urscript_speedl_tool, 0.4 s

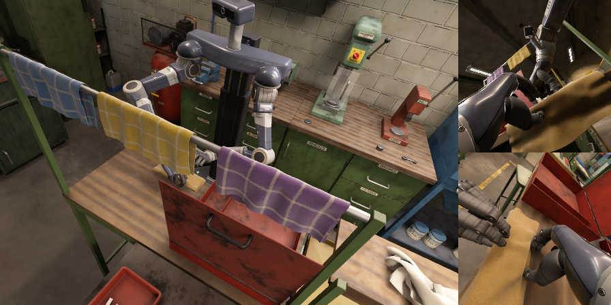R -112 856 738, 0 100 0, 81 0 -59, 47, tips 15 16 124, 24 78 125, 7 78 125, -10 40 66, -22 39 60. L -70 860 813, -45 25 -85, 12 97 22, 28, tips 15 -26 124, 24 -69 125, 6 -69 126, -10 -40 66, -21 -39 59. Base. Camera 873, 10 66 74, 99 -15 0

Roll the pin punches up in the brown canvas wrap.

speedl(in_tool([0.032, -0.003, -0.001, 0.00, 0.00, 0.00]), a=5) # right
rq_move(130) # right
set_thumb([0.000, 0.000, 0.000]) # right
set_index([0.000, 0.000, 0.000]) # right
set_middle([0.000, 0.000, 0.000]) # right
set_ring([0.000, 0.000, 0.000]) # right
set_little([0.000, 0.000, 0.000]) # right
speedl(in_tool([0.000, 0.000, 0.000, 0.00, 0.00, 0.00]), a=5) # left
rq_move(180) # left
set_thumb([0.000, 0.000, 0.000]) # left
set_index([0.000, 0.000, 0.000]) # left
set_middle([0.000, 0.000, 0.000]) # left
set_ring([0.000, 0.000, 0.000]) # left
set_little([0.000, 0.000, 0.000]) # left
set_base([0.000, 0.000, 0.000])
